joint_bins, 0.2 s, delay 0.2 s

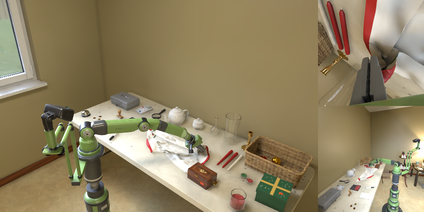R joints -13 88 30 -7 23 106, 727 165 57, 67 15 -73, -74 20 -64, 2. Camera 363 -1301 1153, 3 89 -45, 100 -4 0

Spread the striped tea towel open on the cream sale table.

128 128 129 128 128 128 1
